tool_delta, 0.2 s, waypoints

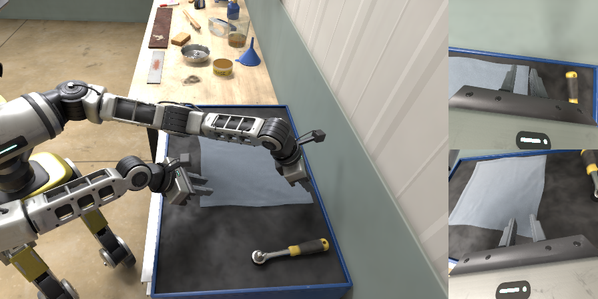R -15 609 451, 72 61 32, 40 0 -91, 28. L 264 609 477, 59 81 -2, -3 0 -100, 28. Camera 682, 4 72 69, 100 -6 0

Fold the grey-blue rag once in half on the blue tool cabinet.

R489499511499501499500 L495501515500501500500
